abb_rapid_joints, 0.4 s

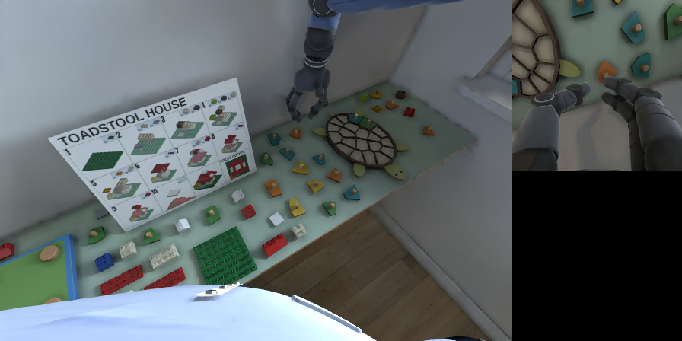R joints 109 19 -113 100 -71 14 62, 761 -13 84, 1 -1 -100, -31 95 -1, 19, tips 0 -21 176, 15 20 178, -15 20 178. Torso joints 607. Base. Camera 128 13 612, 56 13 -82, 22 -97 0
MoveAbsJ [108.7,19.0,-113.4,99.8,-70.7,13.8,61.7], vmax, fine, tool0;
g_MoveTo 18.6;
Set_thumb [0.0,-21.4,176.5];
Set_index [15.2,19.8,178.1];
Set_middle [-15.2,19.6,177.8];
Set_torso [607.4];
Set_base [0.0,0.0,0.0];

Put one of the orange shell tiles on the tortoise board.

MoveAbsJ [107.5,17.4,-114.0,100.0,-69.1,13.0,61.1], vmax, fine, tool0;
g_MoveTo 18.3;
Set_thumb [0.0,-22.1,176.3];
Set_index [15.2,19.7,178.1];
Set_middle [-15.2,19.1,177.9];
